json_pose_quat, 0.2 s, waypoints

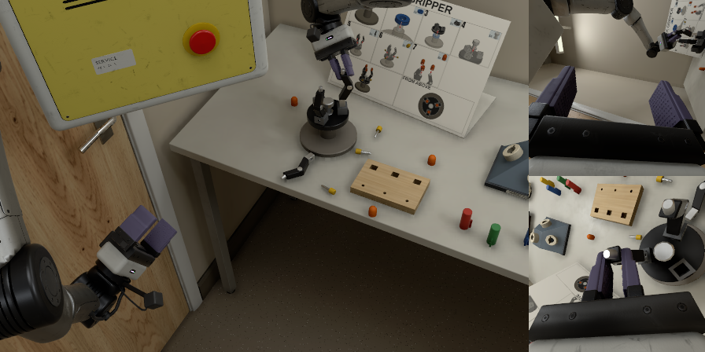R 336 -444 198, -76 -5 -65, 29 87 -41, 15. L -28 69 290, 38 -85 37, 37 -23 -90, 94. Base. Camera -724 17 1100, 66 -15 -73, -31 -95 -9
{"right": {"position": [0.336, -0.444, 0.198], "rotation": [0.399, -0.225, -0.879, 0.129], "gripper": 0.015}, "left": {"position": [-0.028, 0.069, 0.290], "rotation": [0.273, -0.050, 0.557, -0.782], "gripper": 0.094}, "base": [0.000, 0.000, 0.000]}

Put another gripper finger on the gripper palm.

{"right": {"position": [0.336, -0.444, 0.193], "rotation": [0.398, -0.226, -0.880, 0.129], "gripper": 0.000}}
